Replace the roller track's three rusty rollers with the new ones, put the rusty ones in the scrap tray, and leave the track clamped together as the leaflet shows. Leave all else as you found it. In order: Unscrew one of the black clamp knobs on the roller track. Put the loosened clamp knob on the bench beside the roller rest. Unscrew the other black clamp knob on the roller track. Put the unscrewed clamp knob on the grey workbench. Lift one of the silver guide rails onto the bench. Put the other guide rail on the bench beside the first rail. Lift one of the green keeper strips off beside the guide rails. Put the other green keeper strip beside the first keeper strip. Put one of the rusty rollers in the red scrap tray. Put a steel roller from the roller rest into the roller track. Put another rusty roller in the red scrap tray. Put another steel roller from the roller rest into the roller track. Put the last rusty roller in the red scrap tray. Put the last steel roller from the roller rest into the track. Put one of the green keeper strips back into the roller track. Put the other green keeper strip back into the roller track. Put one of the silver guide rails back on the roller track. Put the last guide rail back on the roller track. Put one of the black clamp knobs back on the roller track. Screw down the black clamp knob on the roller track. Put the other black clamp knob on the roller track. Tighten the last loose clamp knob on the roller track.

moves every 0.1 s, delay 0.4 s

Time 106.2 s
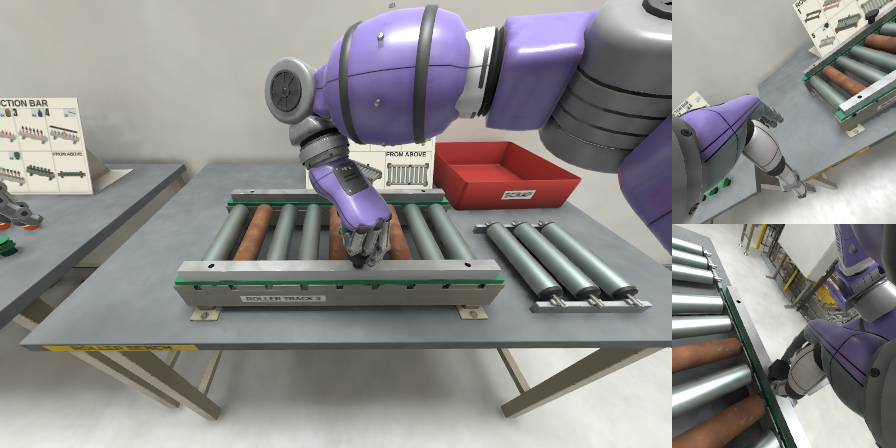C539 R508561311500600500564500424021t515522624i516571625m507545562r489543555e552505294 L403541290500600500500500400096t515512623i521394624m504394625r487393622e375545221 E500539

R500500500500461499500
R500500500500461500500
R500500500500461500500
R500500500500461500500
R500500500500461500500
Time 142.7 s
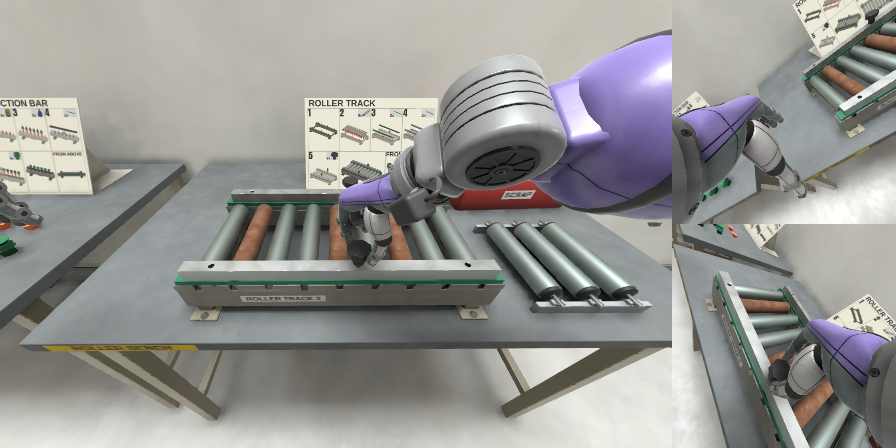C539 R508560311500600501437499577022t515521624i515570625m506545563r490543556e599514278 L403541290500600500500500400096t515512623i521394624m504394625r487393622e375545221 E500539

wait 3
R500498500t502517496i502484496m500500501
R500495500t503529491i504472491m500499502r500499501
R500491500t505541483i507461482m500499501
R500487500t505541483i507460482
R501484500499501500500m500500499r500501500
R504483501r500501499
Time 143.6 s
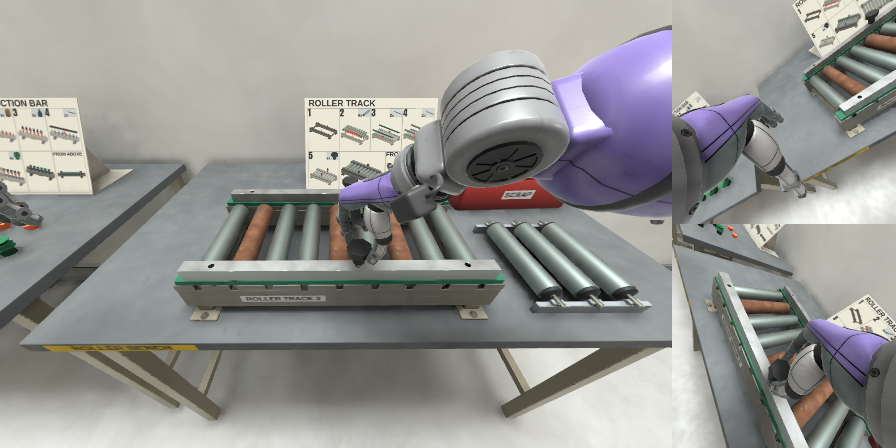C539 R508559311500600501437499577021t515521624i515570625m506545563r490543556e599514278 L403541290500600500500500400096t515512623i521394624m504394625r487393622e375545221 E500539

R511486502500503500500t504540483m500501499
R519490503500505500500
R523496502499505500500
R523499502500505500500
R523501503500505500500e514502484
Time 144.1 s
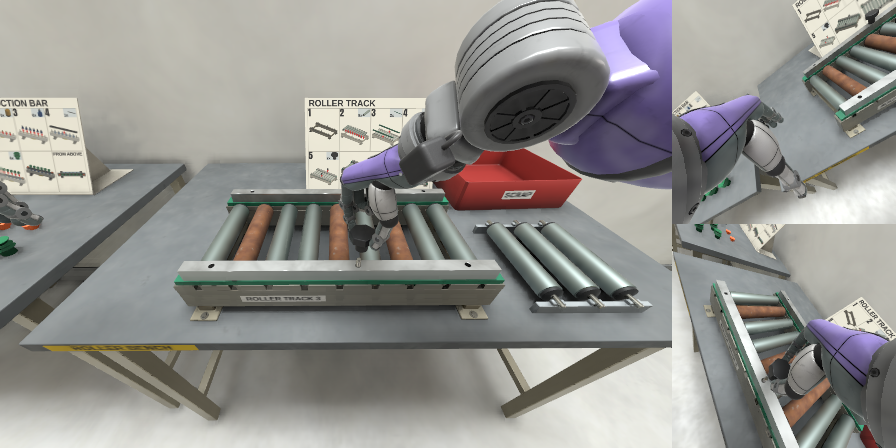C539 R510552311500600500438500578019t516523624i514570625m506544563r490543556e599511277 L403541290500600500500500400096t515512623i521394624m504394625r487393622e375545221 E500539

R523501503500505500500
R524500503500506500500
R523500503500506499500t503539484i508459481
R523501503500505499500
R523501503500505500500
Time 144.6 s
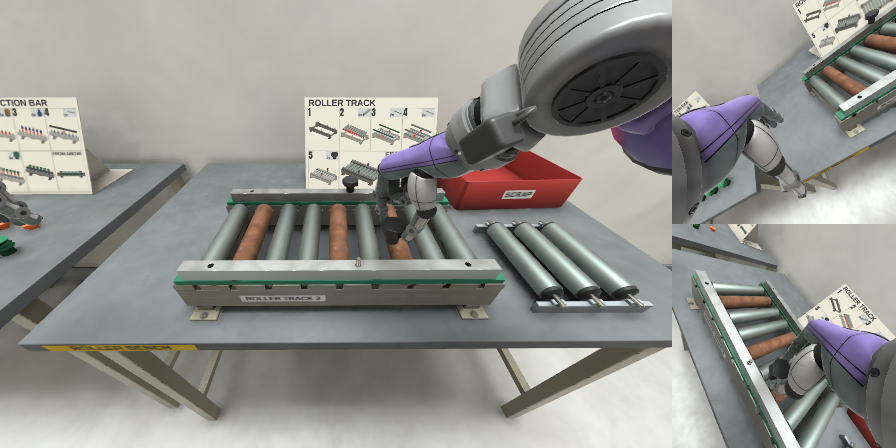C539 R522550313500600500446500584020t516523624i514570625m506545563r490543556e606511269 L403541290500600500500500400096t515512623i521394624m504394625r487393622e374545221 E500539

R524501503500506500500
R523501503500506500500
R523500503500505500500
R523500503500505499500
R523500502500506499500e508502485
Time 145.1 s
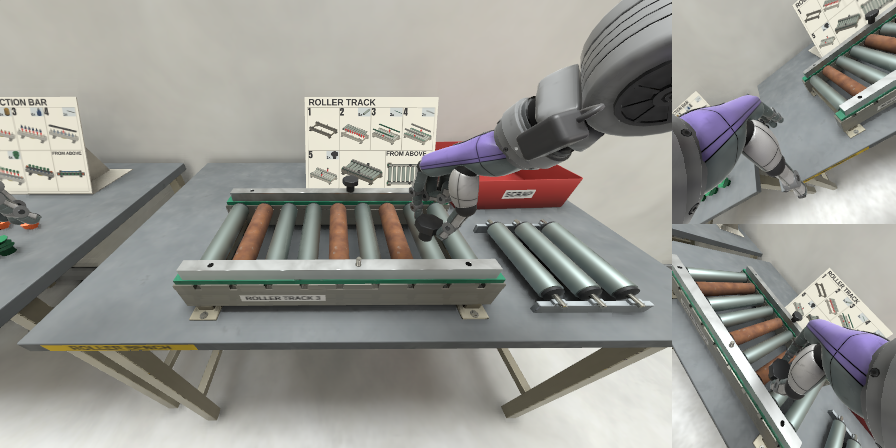C539 R535550314500600500455500589020t516523624i514570625m506545563r490543556e613515261 L403541290500600500500500400096t515512623i521394624m504394625r487393622e374544221 E500539

R523500502500506500500
R524500503500505500500
R524500503500505500500
R523500503500506500500
R523500503500506500500
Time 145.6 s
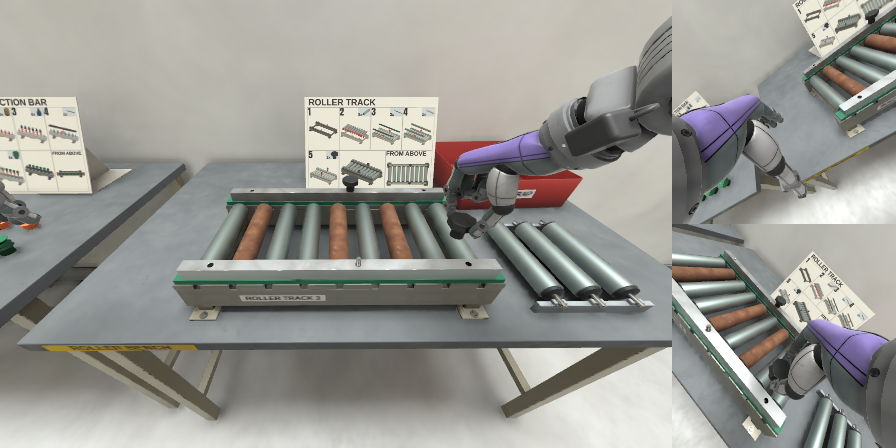C539 R548550316500600500465500594020t516523624i514570625m506545563r490543556e618517253 L403541290500600500500500400096t515512623i521394624m504394625r487393622e374545221 E500539

R523500503500505499500
R523500502500505499500
R523501503500505500500t502539484
R522503503500505500500
R521508502500505500500
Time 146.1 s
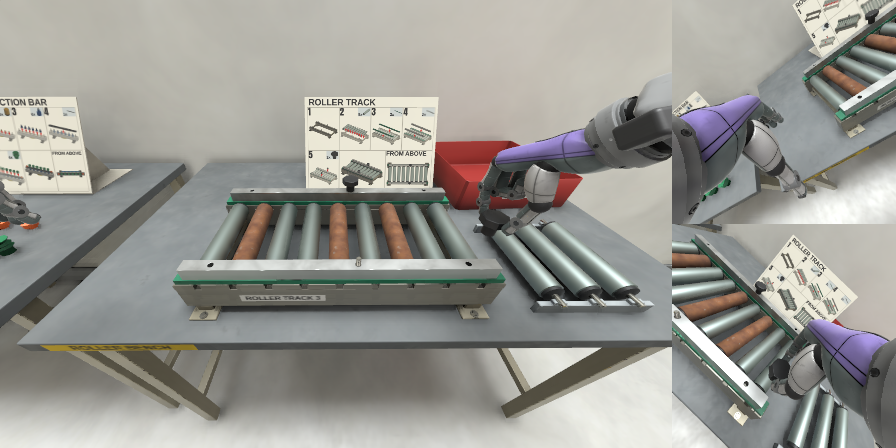C539 R561550318500600500475500597020t516523624i514570625m506545563r490543556e621521246 L403541290500600500500500400096t515512623i521394624m504394625r487393622e374544221 E500539

R518514501500505500500
R515520501
R513523500500502500500
R511525500500502500500
R509525500500502500500
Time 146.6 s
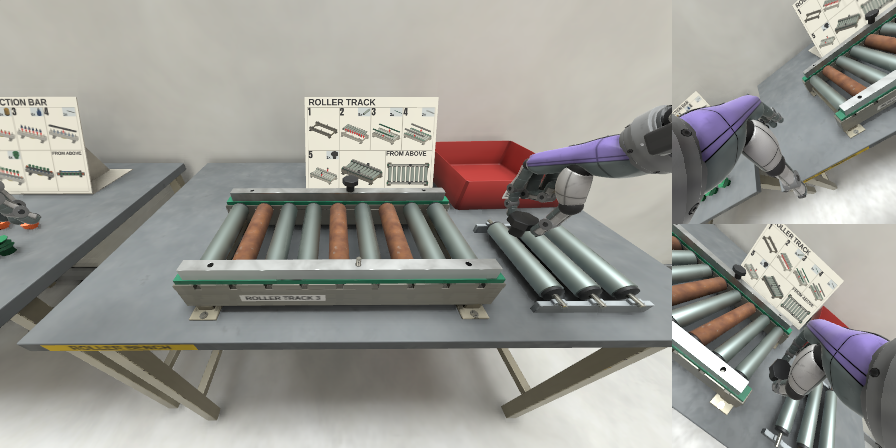C539 R573553319500600500484500599019t514523624i515570625m506545563r490543556e624524240 L403541290500600500500500400096t515512623i521394624m504394625r487393622e374544221 E500539

R507527500500502500500
R505527500
R502528500
R500527500
R500525499t506539484
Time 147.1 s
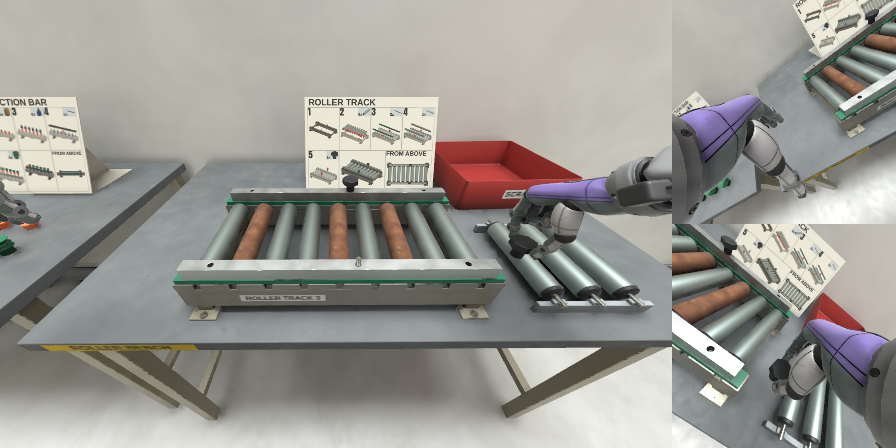C539 R579566319500600500488500599019t513523624i515570625m506545563r490543556e625528234 L403541290500600500500500400096t515512623i521394624m504394625r487393622e374544221 E500539

R500522499
R500518500
R500513500
R500510500
R500506500
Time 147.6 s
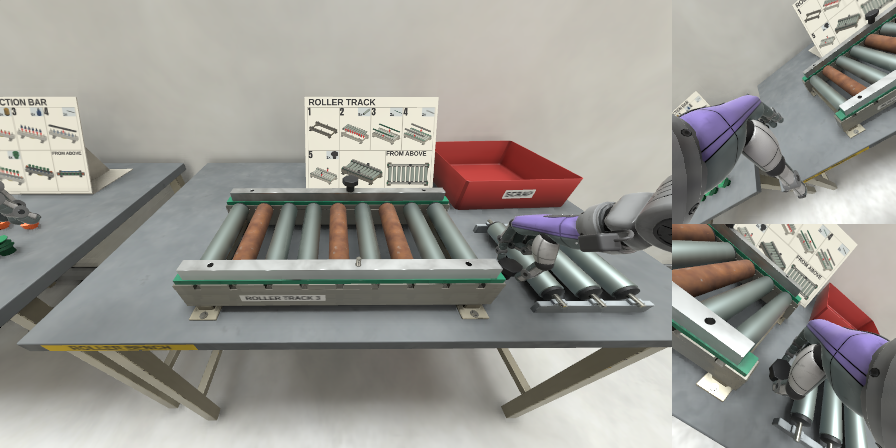C539 R580580319500600500489500599019t514523624i515570625m506545563r490543556e625531232 L403541290500600500500500400096t515512623i521394624m504394625r487393622e374544221 E500539

hold
hold
hold
R500500500t504533488i506465486
R500501500t503526492i505471490
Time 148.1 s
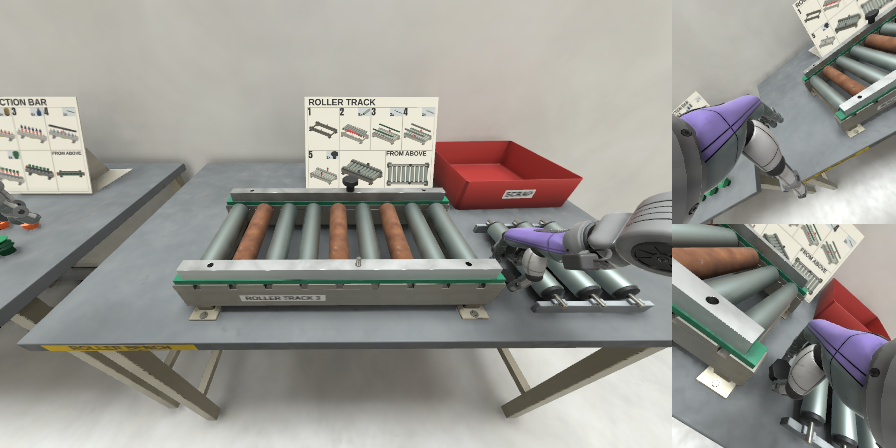C539 R580586319500600500489500599019t514523624i515570625m506545563r490543556e625532232 L403541290500600500500500400096t515512623i521394624m504394625r487393622e374544221 E500539

R500502500t503522494i504476493
R500502500t502519495i502479494e500496501
R500502500t503517496i501481495
R500502500t503516497i501483496
R500503500t503515497i502484496
R500502500t502514497i502486496
R500502500t501514497i502486497
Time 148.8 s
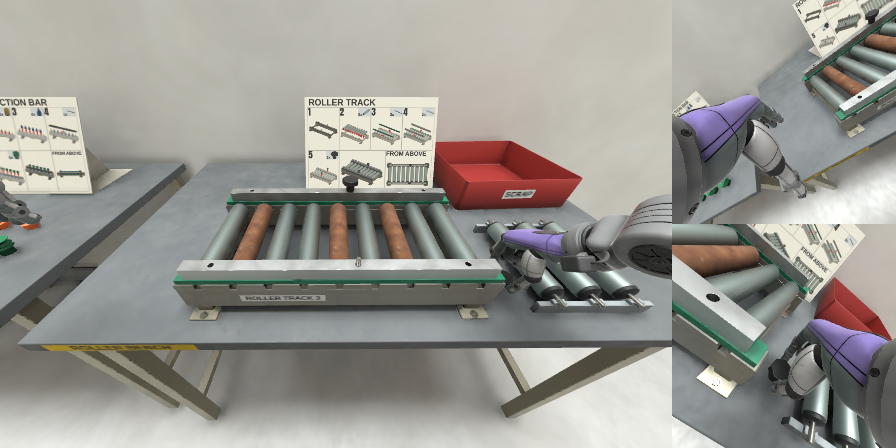C539 R580587319500600500489500599020t514522624i516570625m506545563r490543556e625531233 L403541290500600500500500400096t515512623i521394624m504394625r487393622e374544221 E500539

R500502500t501513497i502487497
R500502500
R500503500
Ri501487497
R500502500t500512498
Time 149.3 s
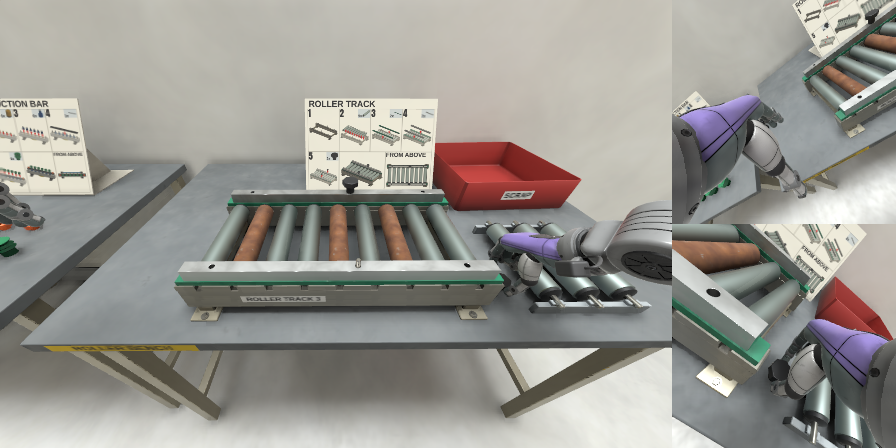C538 R581589320500600500489500599021t516521624i515569625m506545563r490543556e627532234 L404542291500600500501500400096t515512623i521394624m504394625r487393622e376545221 E500539

R500502500
R500503500
R500503500
R500502500
R500502500
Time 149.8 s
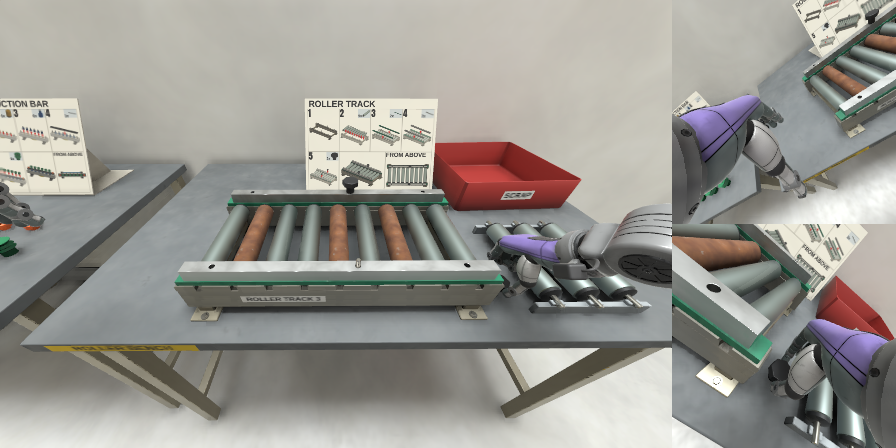C538 R581591320500600500489500599021t516521624i515570625m506545563r490543556e627532234 L404542291500600500501500400096t515512623i521394624m504394625r487393622e376545221 E500539

hold
R500500500
hold
hold
hold
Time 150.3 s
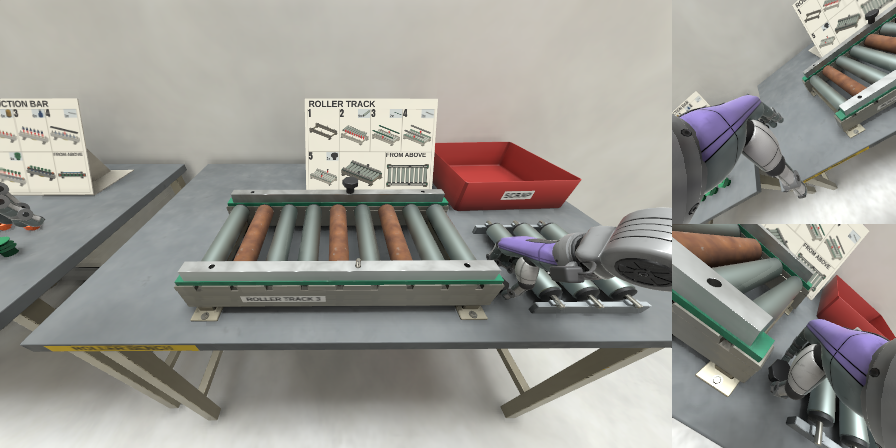C538 R581592320500600500489500599022t515521624i515569625m506545563r490543556e627532234 L404542291500600500501500400096t515512623i521394624m504394625r487393622e376545221 E500539

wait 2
Rt501510498i502491498
Rt500504499i500496499
Rt500499500i500501500
Rt500499500
Rt500498500i500502500
Rt500498500i500502500
Rt500495500i500506500m500500501r500499501
Rt500492500i500510500m500499505r500498505
Rt500495500i500508500m500498507r500499505
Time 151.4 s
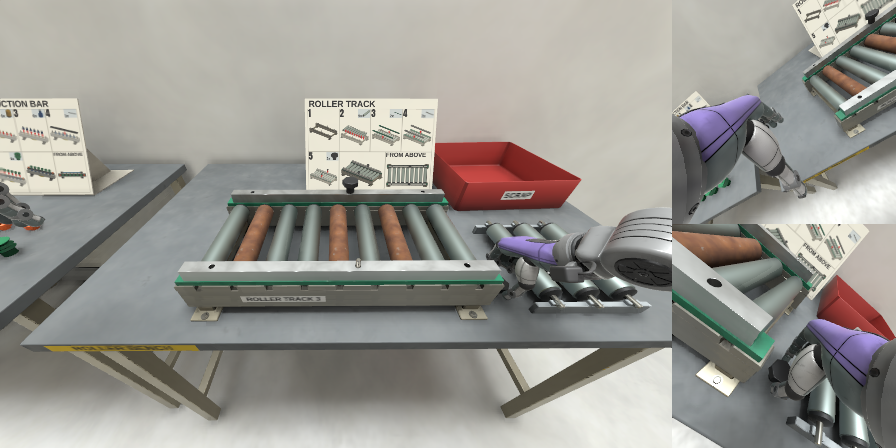C538 R581592320500600500489500599024t515519624i514571625m506545563r490543556e627532234 L404542291500600500501500400096t515512623i521394624m504394625r487393622e376545221 E500539

Rm500498508r500499505
Rm500500506r500499505
Rm500500504r500499505
Rr500499504
Rm500500502
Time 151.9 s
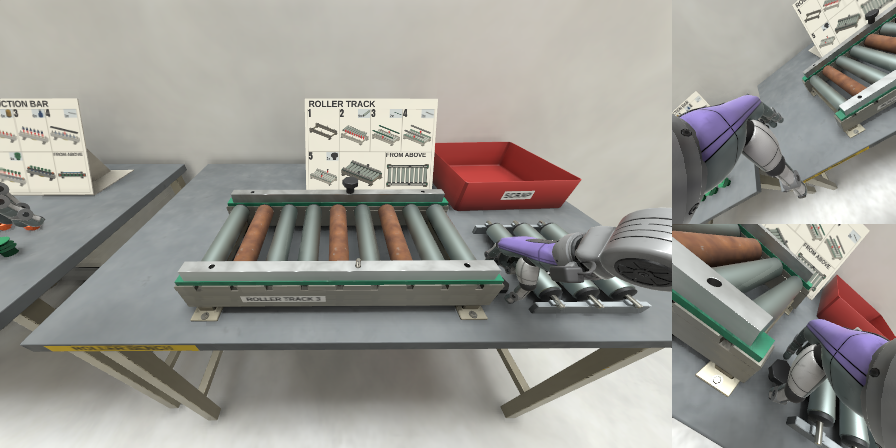C538 R581592320500600500489500599035t515512624i514581625m506544568r490542560e627532234 L404542291500600500501500400096t515512623i521394624m504394625r487393622e376545221 E500539

hold
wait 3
R500497500
R500494500
R500490500
R500486500
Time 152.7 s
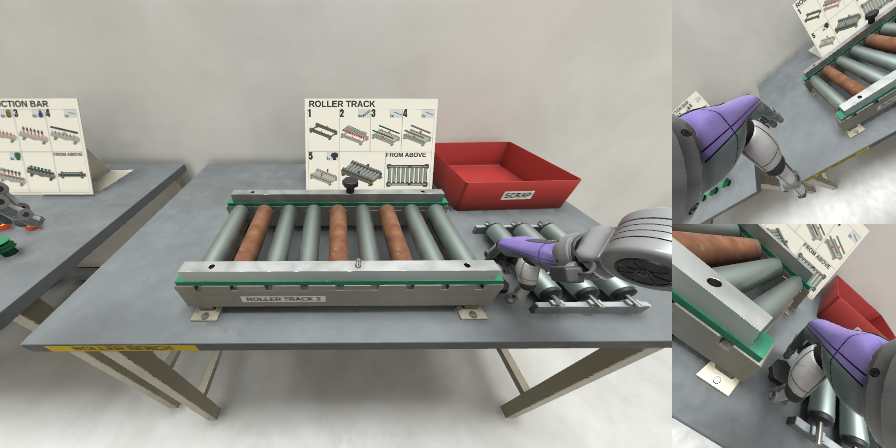C538 R581592320500600500489500599035t515512624i514581625m506544574r490540566e627532234 L404542291500600500501500400096t515512623i521394624m504394625r487393622e376545221 E500539

R500481500
R500477501500500499500
R500473503500502499500
R500470505500503500500
R500468506500503500500
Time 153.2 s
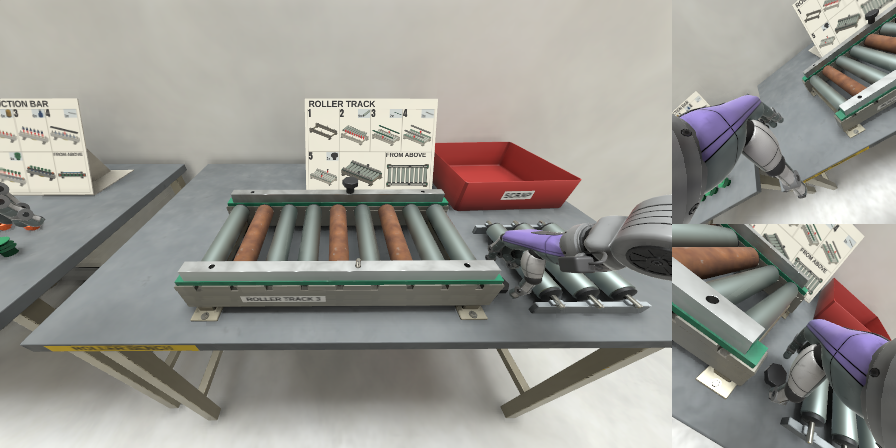C538 R581587320500600500489500599035t515512624i514581625m506544574r490540566e627532234 L404542291500600500501500400096t515512623i521394624m504394625r487393622e376545221 E500539

R500470507500503500500
R501473507500504500500
R500476506500503500500
R500481505500502500500
R500486504500502500500
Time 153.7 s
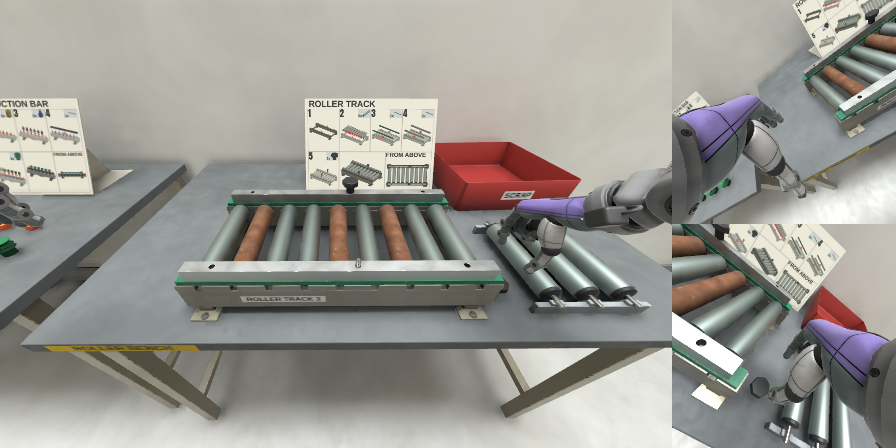C538 R581571322500600500493500600035t515512624i514581625m506544574r490540566e626530236 L404542291500600500501500400096t515512623i521394624m504394625r487393622e376545221 E500539

R500490503500502500500
R500494501
R500497501
hold
hold
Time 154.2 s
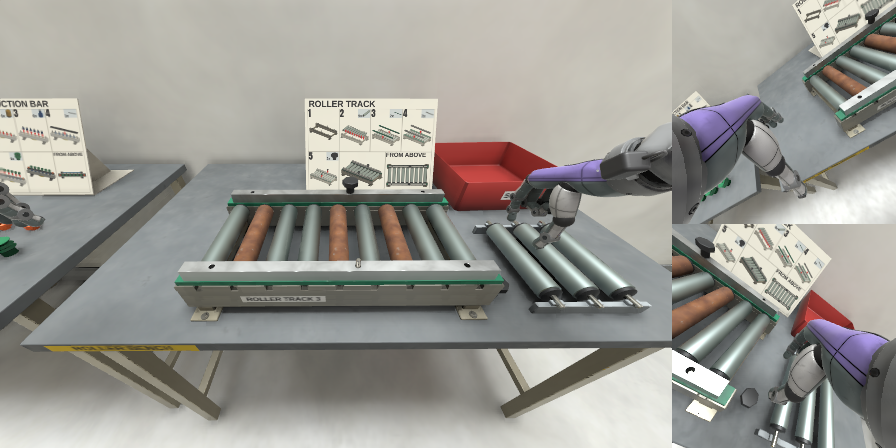C538 R582560325500600500498500600035t515512624i514581625m506544574r490540566e625527240 L404542291500600500501500400096t515512623i521394624m504394625r487393622e376545221 E500539

hold
Lm500501500
Li498500500m500515500r500508501
Li496500500m500547485r500538496
Li495500500m501556465r502563471
Li496500500m502544453r502555450
Lm502519463r503530453
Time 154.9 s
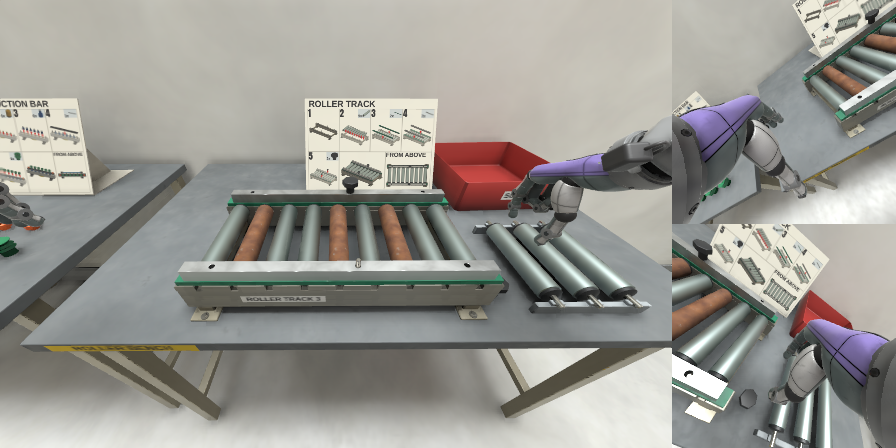C538 R582559326500600500498500600035t515512624i514581625m506544574r490540566e625527241 L404542291500600500501500400096t515512623i521394624m504394625r487393622e376545221 E500539

Lr501506471
hold
Lm500500498r500499495
hold
L501500501500500499500
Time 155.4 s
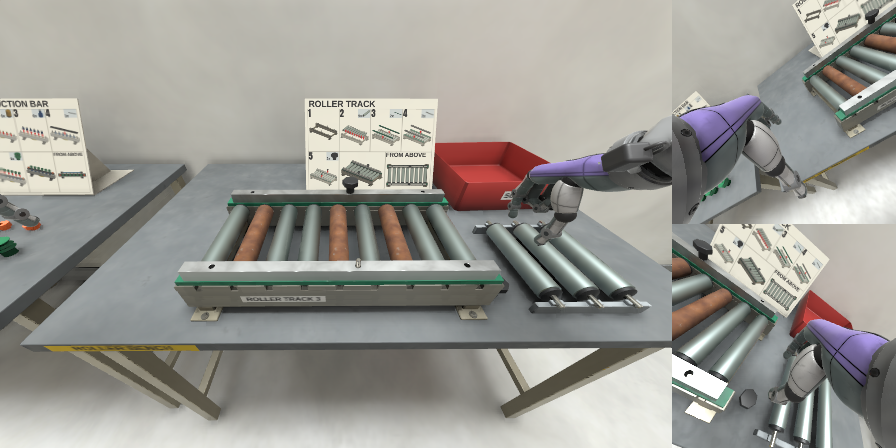C538 R582559325500600500498500600035t515512624i514581625m506544574r490540566e625527241 L404542291500600500501500400072t515512623i516395624m506456578r490461574e376545221 E500539

L503500503501501498500
L505501506502501496500
L507501509503502494500e502508505
L509500511504503492500
R500500500 L511499513504503491500e502510508
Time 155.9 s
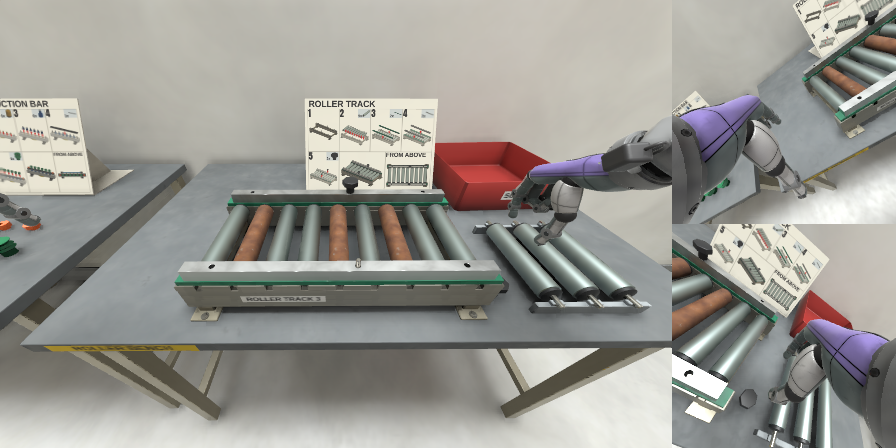C538 R582559325500600500498500600035t515512624i514581625m506544574r490540566e625527241 L405542291501600500500500400072t515512623i515395624m506456574r490460566e376545221 E500539

L514499515504503489500e503511511
L517497518506504487500e504512512
L521496520506505486500e504513513
L524494522506506485500e505513517
L526490523507506485500e506512519
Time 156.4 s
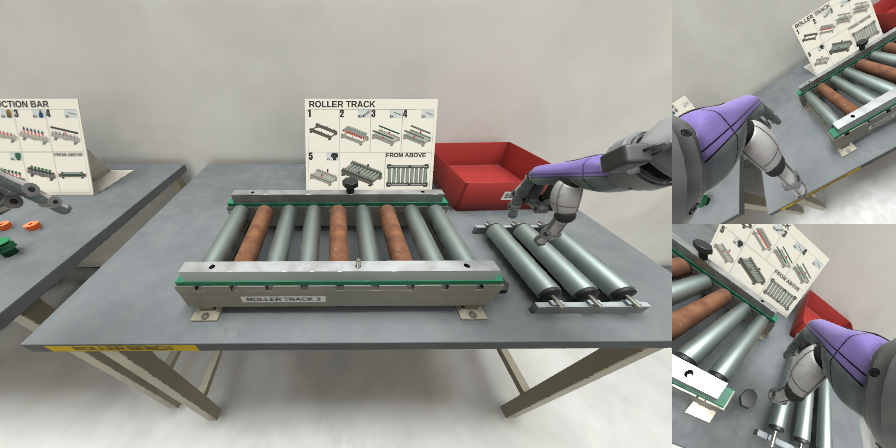C538 R582559325500600500498500600035t515512624i514581625m506544574r490540566e625527241 L410542297515599506496507400072t515512623i515395624m506456574r490460566e377549224 E500539

L530488523507507484500e507512522
L534484524507508483500e508510525
L537480524507509483500
L540478524507509483500e511506530
L540478525507509484500
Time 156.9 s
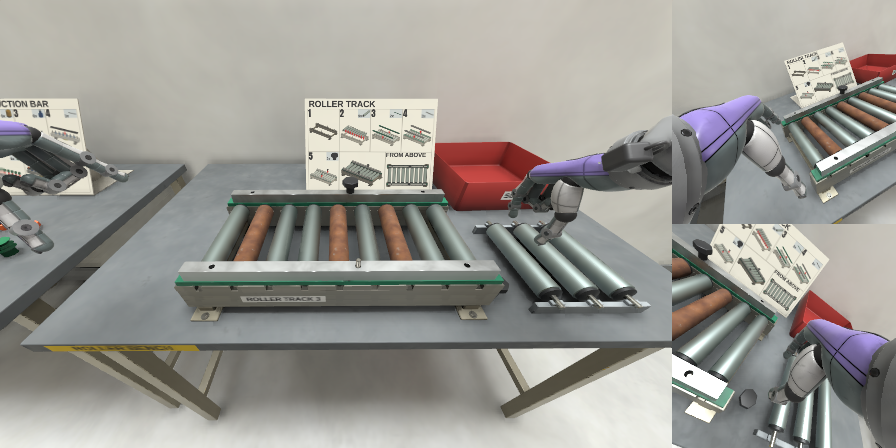C538 R582559325500600500498500600035t515512624i514581625m506544574r490540566e625527241 L424537310542590514489520403072t515512623i515395624m506456574r490460566e379554232 E500539

L537482530505509487500e517504537
L537493537501508491500
L539507541497507497500
L544517541494506502500e528495543
L549520538494506506500e529489541
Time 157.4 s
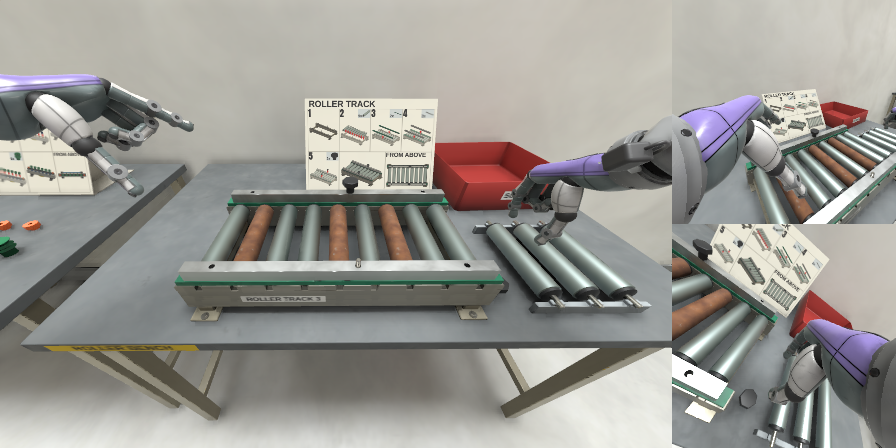C538 R582559325500600500498500600035t515512624i514581625m506544574r490540566e625527241 L446526323569572513481536409072t515512623i515395624m506456574r490460566e384557248 E500539

L551520533495506510500e531484539
L551519527496506513500e532480536
L550518524497505515500e533475533
L546518521499504517500e533473529
L541516518500503518500e532470524
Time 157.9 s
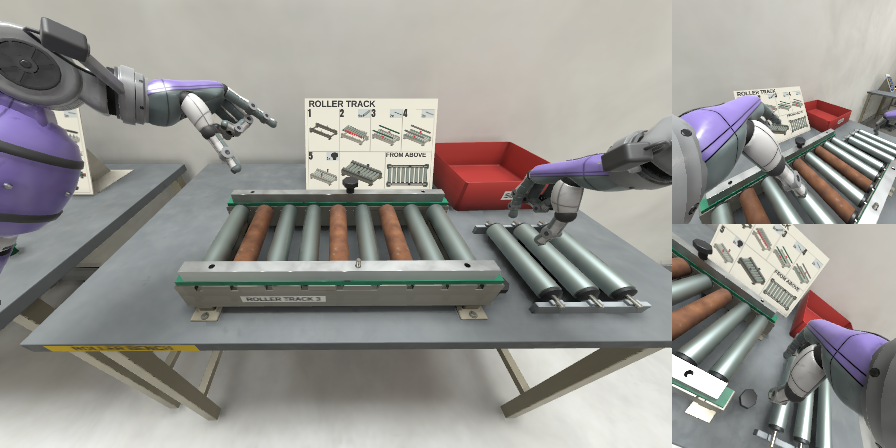C538 R582559325500600500498500600035t515512624i514581625m506544574r490540566e625527241 L470531344568573497468527409072t515512623i515395624m506456574r490460566e399554273 E500539

L533513515502502519500e530470519
L526510514503501519500e528470515
L520508513504500519500
L515505512504499517500e524474509
Re500498499 L510502510505499515500
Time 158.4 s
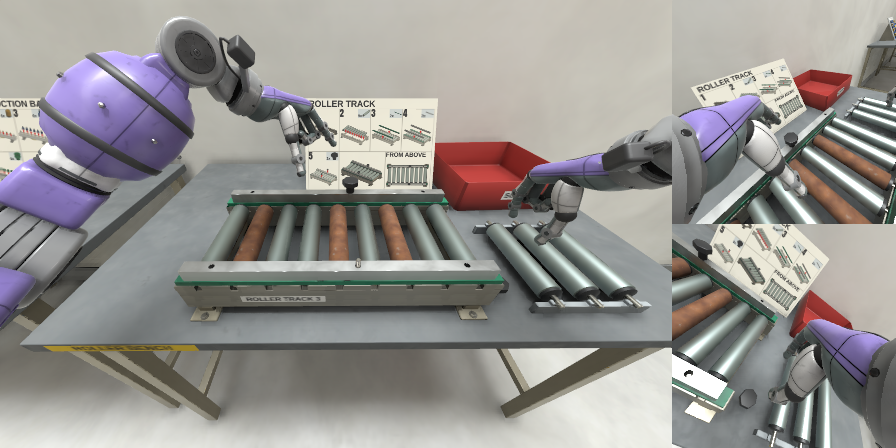C538 R582559325500600500498500600035t515512624i514581625m506544574r490540566e625527241 L493541355543589489454511412072t515512623i515395624m506456574r490460566e416540290 E500539

L506500509505499513500
L504499508504499511500e515482502
L502500507503498509500
L500497505503499506500
L500499503502499504500
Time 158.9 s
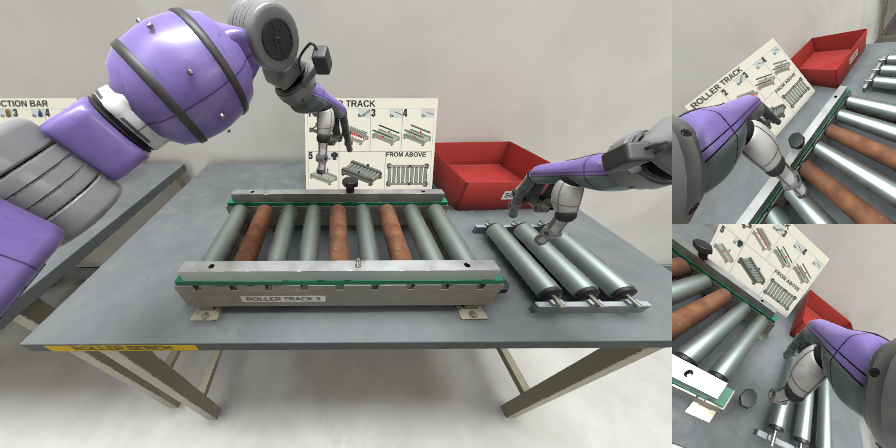C538 R582558325500600500498500600035t515512624i514581625m506544574r490540566e625527241 L501544362513599496452502413072t515512623i515395624m506456574r490460566e430526296 E500539

hold
hold
hold
Re500506502 L501503501t500495501i500510501
L503506502t500490502i500515502
